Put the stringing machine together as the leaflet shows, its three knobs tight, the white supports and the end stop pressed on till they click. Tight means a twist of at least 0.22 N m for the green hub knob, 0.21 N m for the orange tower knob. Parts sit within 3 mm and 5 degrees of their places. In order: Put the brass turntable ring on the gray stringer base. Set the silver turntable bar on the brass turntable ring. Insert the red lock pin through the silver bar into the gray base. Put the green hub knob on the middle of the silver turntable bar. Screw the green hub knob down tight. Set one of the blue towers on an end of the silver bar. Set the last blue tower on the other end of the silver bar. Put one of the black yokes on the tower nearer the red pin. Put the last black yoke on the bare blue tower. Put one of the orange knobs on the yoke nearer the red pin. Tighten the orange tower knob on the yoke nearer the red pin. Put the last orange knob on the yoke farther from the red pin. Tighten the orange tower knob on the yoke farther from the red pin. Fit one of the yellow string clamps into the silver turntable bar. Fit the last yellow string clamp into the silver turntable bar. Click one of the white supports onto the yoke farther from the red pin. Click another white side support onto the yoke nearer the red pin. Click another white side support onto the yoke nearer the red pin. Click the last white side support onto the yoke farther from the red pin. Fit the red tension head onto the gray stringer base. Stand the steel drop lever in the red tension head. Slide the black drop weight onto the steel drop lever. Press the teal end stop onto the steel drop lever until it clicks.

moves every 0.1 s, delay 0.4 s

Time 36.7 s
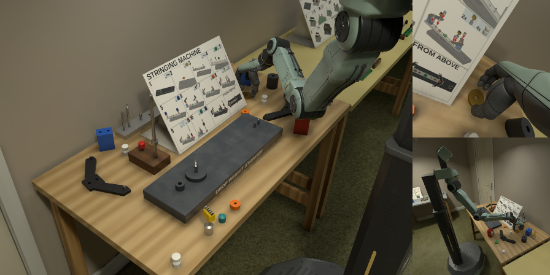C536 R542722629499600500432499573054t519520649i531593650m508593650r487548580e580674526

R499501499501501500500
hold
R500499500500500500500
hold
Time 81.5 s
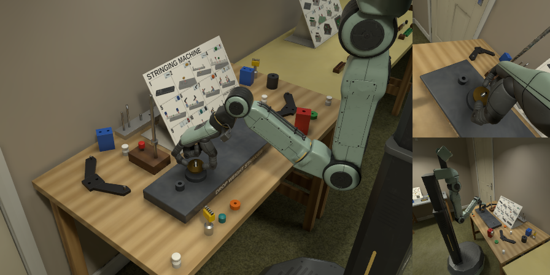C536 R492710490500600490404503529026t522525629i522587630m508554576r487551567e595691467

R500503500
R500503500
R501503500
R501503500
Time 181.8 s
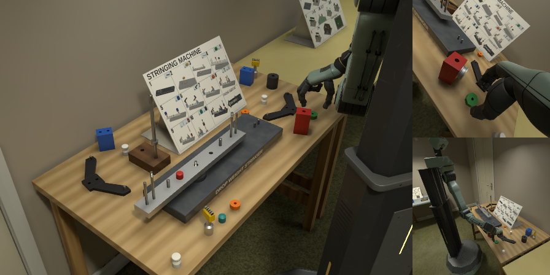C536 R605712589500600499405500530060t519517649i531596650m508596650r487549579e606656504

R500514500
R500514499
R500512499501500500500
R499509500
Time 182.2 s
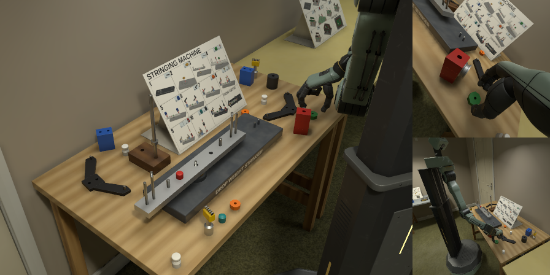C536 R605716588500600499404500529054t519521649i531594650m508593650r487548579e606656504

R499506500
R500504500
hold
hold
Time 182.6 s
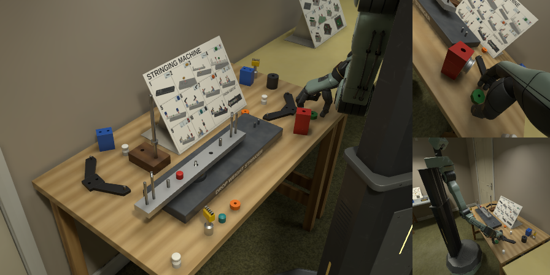C536 R605722588500600500404500529054t519520649i531593650m508593650r487549580e606656505

hold
Rt500503500i500496500m500497500
Rt500507500i500493500m500493500
Rt500510500i500490500m500490500
Rt500511500i500490500m500489500
Rt500510500i500493500m500490500
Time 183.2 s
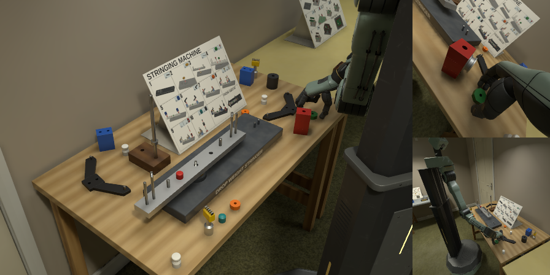C536 R605724588500600500404500529054t519520649i531593650m508593650r487549580e606656504

Rt500502499i500498499m500499499
Rt501510497i499496498m500497497r500500497
Rt502518495i499492498m499493497r500500496
Rt502520495i499491498m499492497
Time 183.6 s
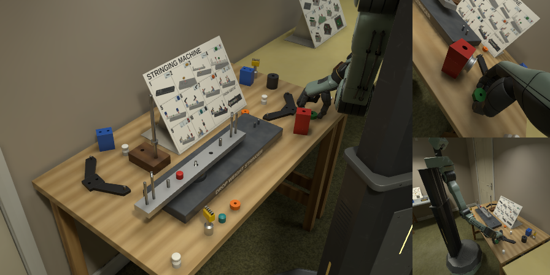C536 R604724588500600500404500529036t519528649i531583650m508583650r487549580e606656504

Ri499489498m500490497r500500497
Rt501519495r500500497
Rr500500497
Rr500500497
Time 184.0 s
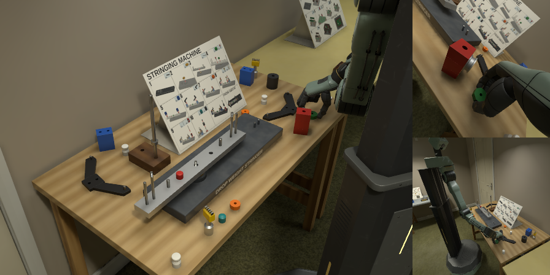C536 R604724588500600500404500529033t520530648i531583650m508582649r487549577e606656504

Ri498489497r500501497
hold
Rr500501497
hold
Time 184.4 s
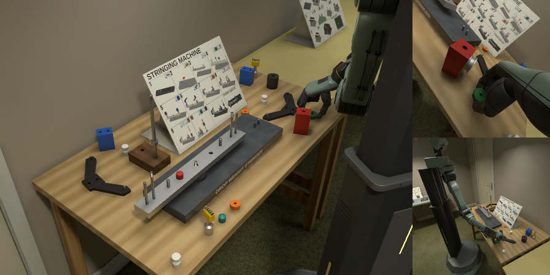C536 R604724588500600500404500529033t520530648i531582650m508582649r487549574e606656504

hold
Rr500502498
hold
hold
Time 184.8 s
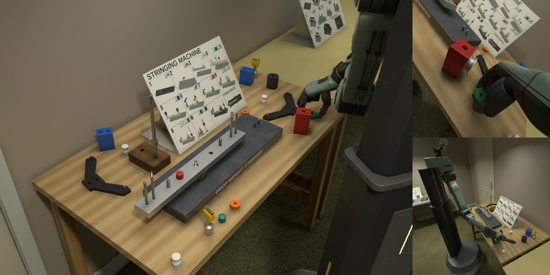C536 R604724588500600500404500529033t519530648i531582650m508582649r487550569e606656504

R500496500
R499491500
R498485500
R496479500
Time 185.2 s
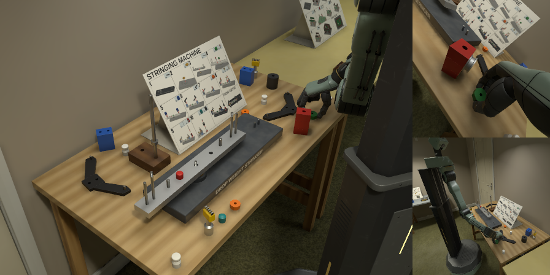C536 R604724588500600500404500529033t519530648i531582650m508582649r487552567e606656504

R489474499500500501500
R481471497500501502500
R475471495500502503500
R470472494500502503500
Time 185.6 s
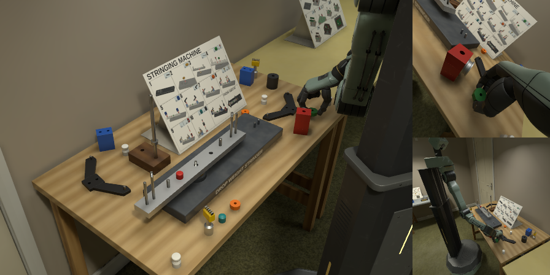C536 R604717588500600500404500529033t519530648i531582650m508582649r487552567e606656503

R468473494500502504500
R466474494500502504500
R466474494500502504500
R467475492500501504500
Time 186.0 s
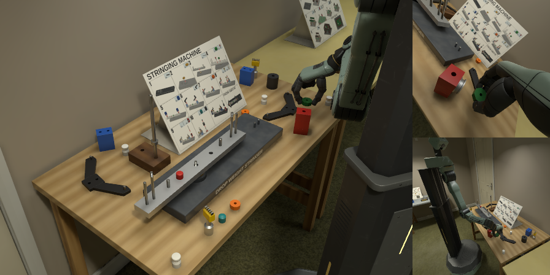C536 R595706587497600501405497531033t519530648i531582650m508582649r487552567e603658501

R467477488501499503500
R467479484502497502500
R468484481504495501500
R468487478505493500500
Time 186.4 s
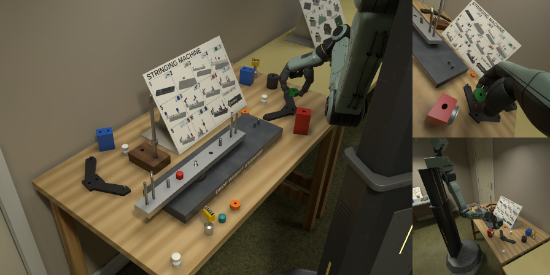C536 R578693583491600502406491534033t519530648i531582650m508582649r487552567e597660496

R466489475506491499500
R466490473506490498500
R466492472506490498500
R466492473507490499500
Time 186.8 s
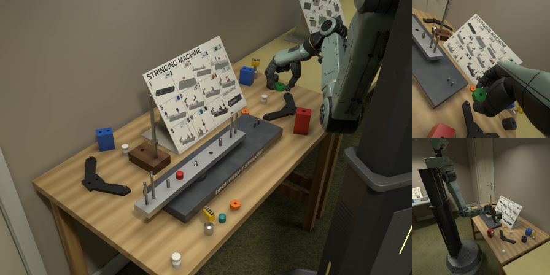C536 R564685575491599507404489527033t519530648i531582650m508582649r487552567e593663489

R466493472507490499500t503520495
R466493472506490499500
R465492472506490499500
R465492473507490499500
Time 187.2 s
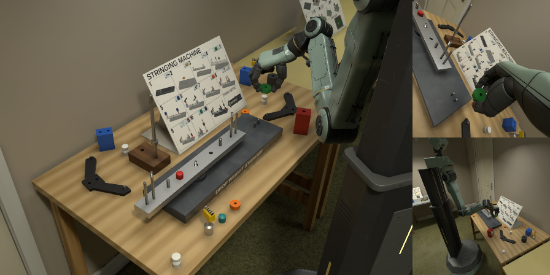C536 R551682565493599515401491513033t519530648i531582650m508582649r487552567e590665482

R466492473507490499500
R467492473506490499500
R467492473506490499500
R467491473506489499500
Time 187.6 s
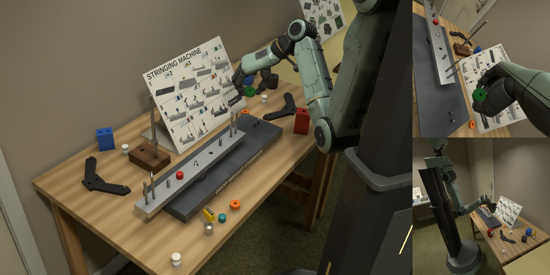C536 R535678553493597524400493497033t520530648i531582650m508581649r487552567e588666473

R469493473505489498500
R473498473503489498500
R477503472499489498500
R481506471496489497500
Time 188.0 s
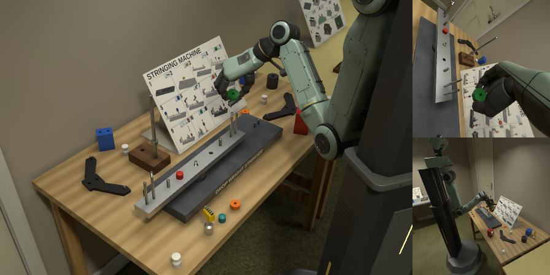C536 R519674540491594534402498479033t520530648i531582650m508581649r487552567e587666468

R483510469493488496500
R484513468492488496500
R485515467491488496500
R486516466490488495500
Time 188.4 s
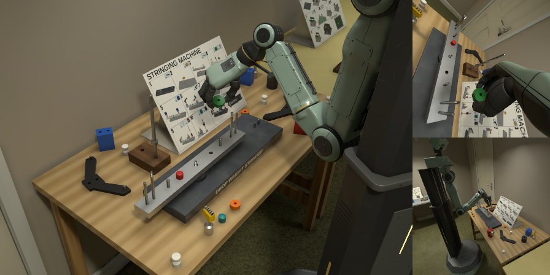C536 R509674529490594534406502465033t520530648i531582650m508581649r487552567e586666468

R486515468491488495500
R486515469491488496500
R485514470491488496500
R485512471491488495500
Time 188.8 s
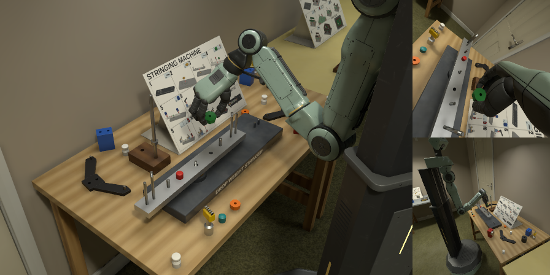C536 R502681512492598520415504447033t520530648i531582650m508581649r487552567e582666469

R488510476493490496500
R491509481494493497500t501520495m499492498
R494507487495495499500
R496504493497497500500
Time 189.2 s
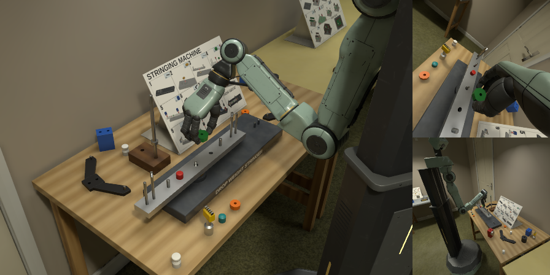C536 R496687498497600507427503432033t520530648i531582650m508581649r487552567e578665471

R499501497
R500500499
hold
hold
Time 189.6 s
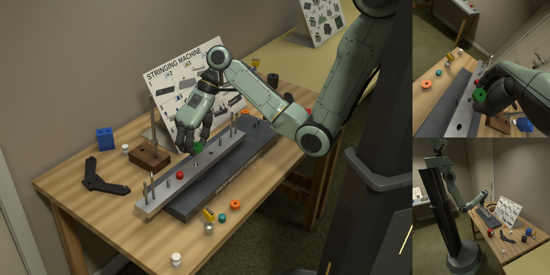C536 R493690491500600500433500426032t520530648i531582650m508581650r487552567e575665472

R500501500
hold
R500503500
R500505500
R500507500499500499500
R500508500
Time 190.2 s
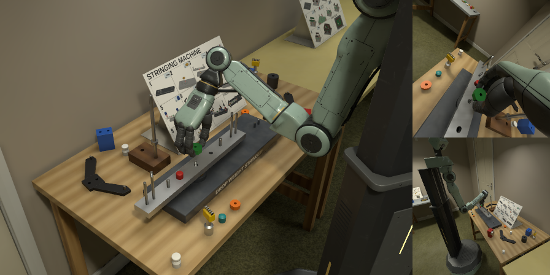C536 R493691491500600500433500426032t520530648i531582650m508581650r487552567e575665472

R500509501
R500509501
R500507500
R500506500
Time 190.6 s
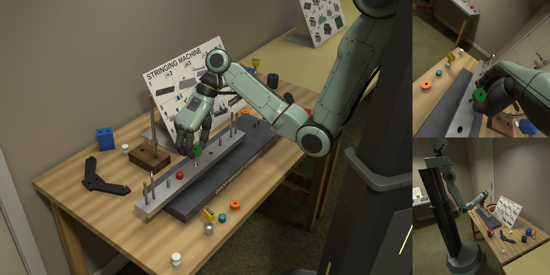C536 R493693491501600499433500426032t520530648i531582650m508581650r487552567e575665472

R500504500
R500502500
hold
hold
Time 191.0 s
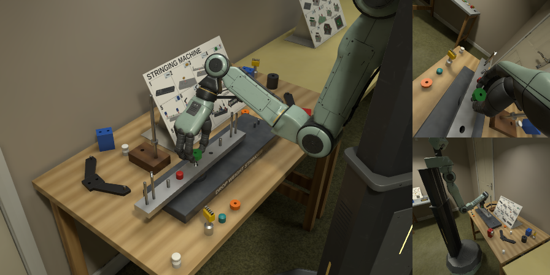C536 R493696491501600499433500426032t520530648i531582650m508581650r487552567e576665471

hold
R500501500
R500502499
R500502499
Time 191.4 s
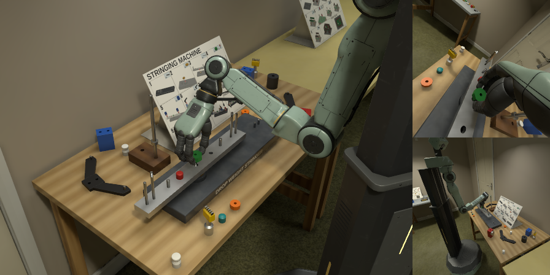C536 R493698491501600499433500426032t520530648i531582650m508581650r487552567e576665471

R500502500
R500503500
R500503500
R501503500
R501503500
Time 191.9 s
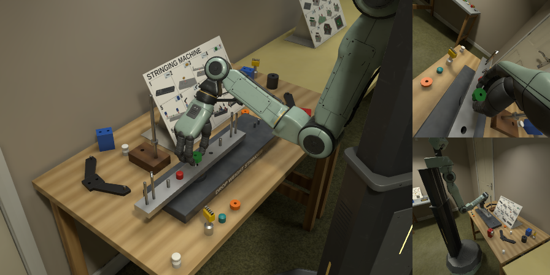C536 R493699491501600499433500426032t520530648i531582650m508581650r487552567e577665471

R500503499
R500502500
R500502500
R500503500t500519495
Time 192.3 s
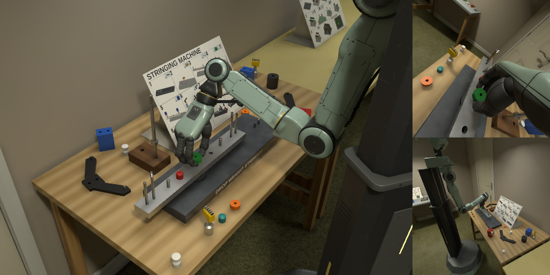C536 R493700491501600499433500426032t520530648i531582650m508581650r487552567e577665471

R500503500
R500502500
R500502500
R499502499
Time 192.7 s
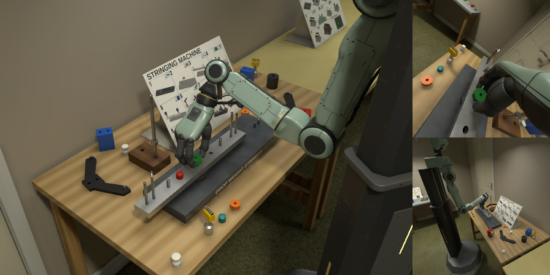C536 R493701491501600499433500426032t519530648i531582650m508581650r487552567e577665470

R500500500
R500500500
hold
hold
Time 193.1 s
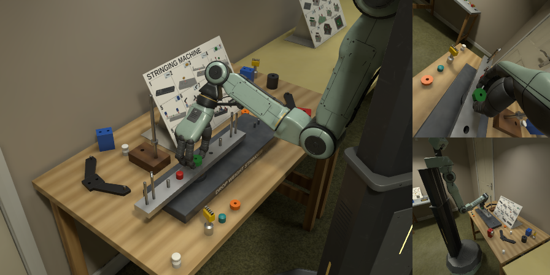C536 R493702491501600499433500426032t519530648i531582650m508581650r487552567e577665470

Rt502520495
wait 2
R499500500500505500500
R499501499500511500500
R500501499500518500500
R500501500500524500500
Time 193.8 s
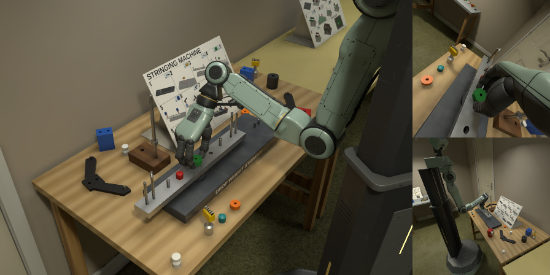C536 R493702491501600499433500426033t518529648i531581650m508581650r487552567e578665470

R500500500500526500500
R500501500501527500500
R500501500501528500500
R500501500501527500500t504520495
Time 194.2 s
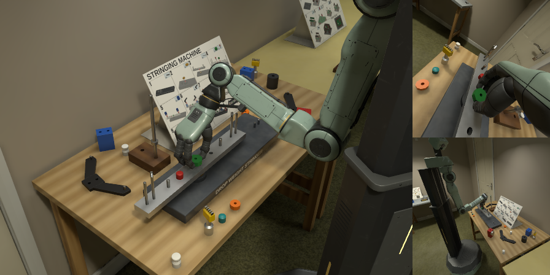C536 R493702491501600499419500441032t518529648i531581650m508581650r487552567e584666466

R500501500500527500500
R500501500500527500500
R500501500501527500500
R500501499501527500500
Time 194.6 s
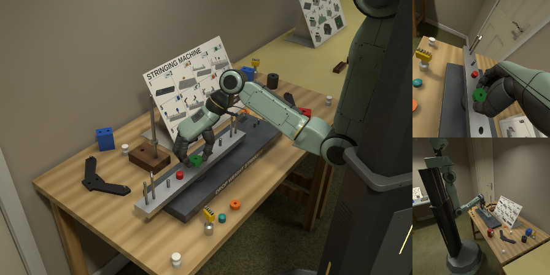C536 R493702491501600499402500478032t518529648i531581650m508581650r487552567e593667460

R500501499501527500500
R500501500500527500500
R500502500500527500500
R500501500500527500500
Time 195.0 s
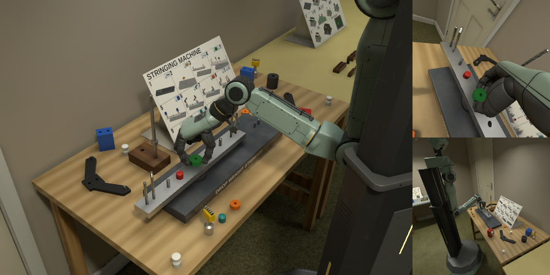C536 R492702491500600499401501513033t519529648i531581650m508581650r487552567e598666458

R500501500500527500500
R500501500501527499500
R500501499501527499500
R500502500500527499500
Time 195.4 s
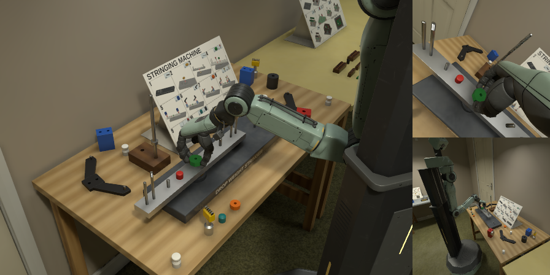C536 R492702491500600499414500552033t519529648i531581650m508581650r487552567e601666458

R500502500500527499500
R500501500500527499500
R500501500500526499500
R500501500500522499500
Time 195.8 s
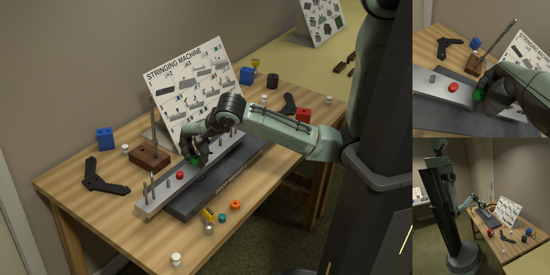C536 R492702491499600500446500584032t519530648i531582650m507581650r487552567e595667461

R500501500500517499500
R500501500499509499500
hold
R500501500500500500500
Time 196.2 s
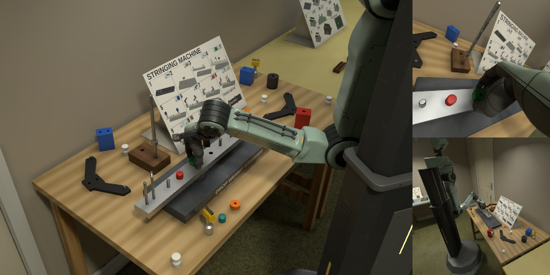C536 R492702491499600500479500598032t519529648i531582650m508581650r487552567e587667461

R500501500500500500500
hold
Rt502518496m501495498
Rt502514498i498497501m500490495
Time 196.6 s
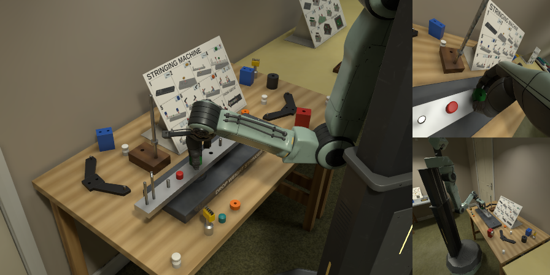C536 R492702491500600500495500600032t519529648i531582650m508581650r487552567e582666461

Rt501496502i498513503m499481483r500499502
Rt500477503i492532502m499472463r500498506
Rt499467501i492535499m499474451r500497509
Rt500467497i494526495m501477451r500498509
Rt500479496i496512496m501491471r500499506
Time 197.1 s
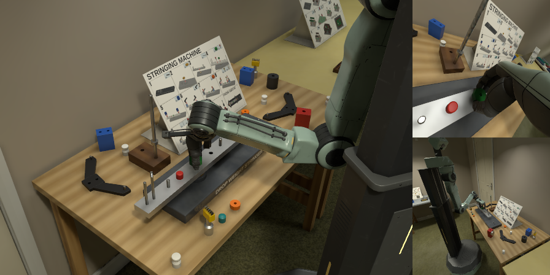C536 R492702491500600500495500600033t519529648i531582650m508581649r487552567e582666461

Rm501499490
Rm501500497
Rr500500501
hold
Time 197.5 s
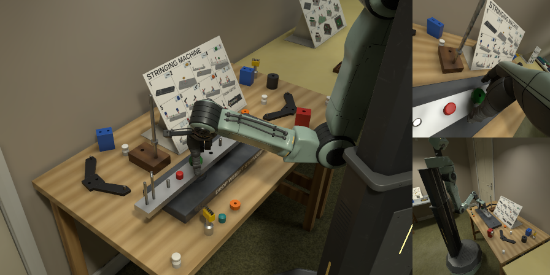C536 R492702491500600500495500600073t520493649i522619651m507553595r487548577e582666461

R500500499
hold
hold
hold
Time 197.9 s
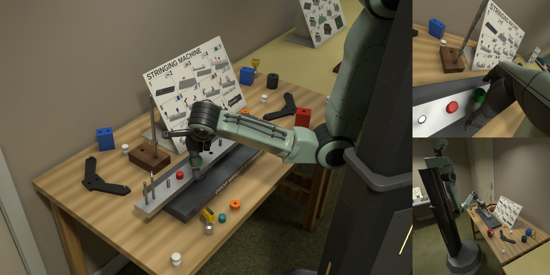C536 R492702491500600500495500600080t519487648i520620650m508553590r487548579e582666461

hold
hold
hold
hold
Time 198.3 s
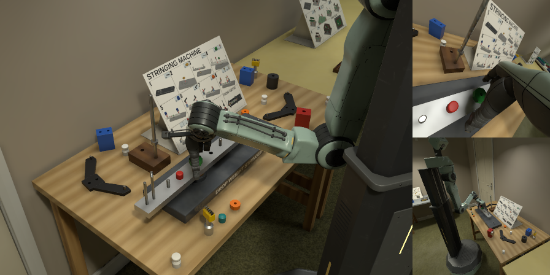C536 R492702491500600500495500600080t519487648i520620650m508553590r487548580e582666461

hold
hold
hold
hold
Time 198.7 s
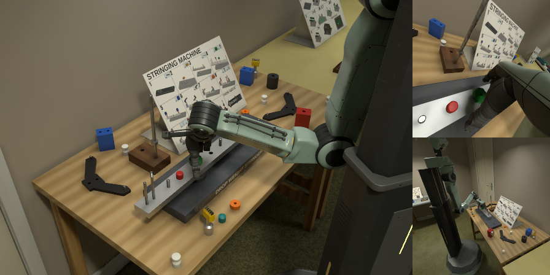C536 R492702491500600500495500600080t519487648i520620650m508553590r487548580e582666461

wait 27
R500500500500498500500t500506501i499499500
R500500500500494500500t500510501i499495500
R500500500500489500500t500511501i500493500
R500499500500484500500t500510500i500494499
R501499500500479500500t500510500
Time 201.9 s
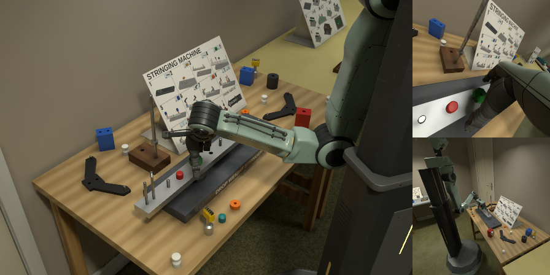C536 R492702491500600500494500600080t519488648i520620650m508553590r487548580e582666461

R501499501500474501500t500511500i500495499
R501500502500472501500t500511500i500493500
R500500501500471501500t500510500i500491500
R500500501500471501500t500509500i500490500
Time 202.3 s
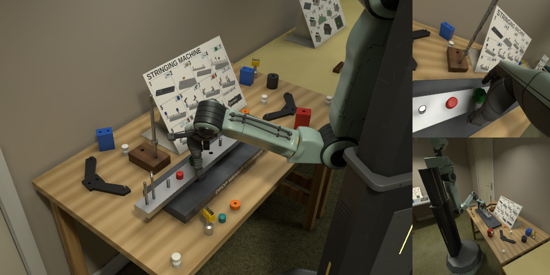C536 R492702491500600500479500598062t520500649i520610651m508553590r487548580e586667461

R501500501500471501500t500508500i500490500
R501500501500471501500t500502500i500496500
R501500501500471501500t500502500i500496500
R500500500500472500500t500502499i500495499
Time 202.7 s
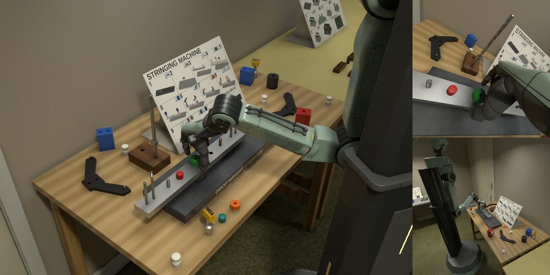C536 R492702491500600500441500581044t520514649i520602650m508553590r487548580e596666461

R499500500500473500500t500499500i500499500
R499500500499472501500t500501500i500499500
R500501501499471500500t501507499i501493499m500500498r500500498
R501501501500471500500t500501500i500499500m499500500r499500500
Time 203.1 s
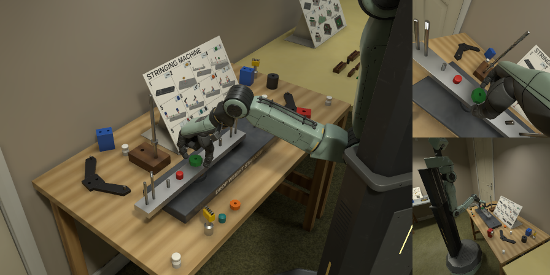C536 R493702492500600500412500547034t519520649i520594650m508553590r487548580e601666458

R500500501500472500500m500500501r500500501
R500500500499476500500r500500501
R500499500499480500500
R500500500500486499500
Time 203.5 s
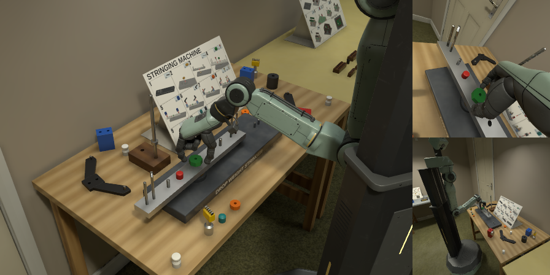C536 R492702491500600500400500506029t520523648i520589650m508553589r487548579e597666458

R500500500500492499500
R500500500500496500500
hold
hold
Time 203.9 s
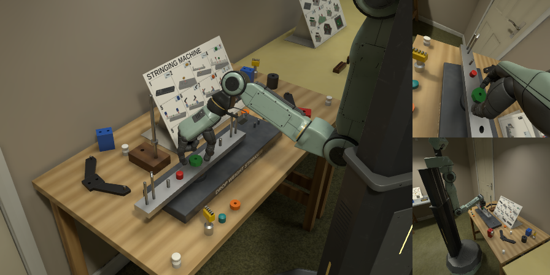C536 R492702491499600499405499469031t519522649i520590650m508553590r487548580e590667461

Rt500502500i500499500
Rt500505500i500495500
Rt500506500
Rt500505500i500495500
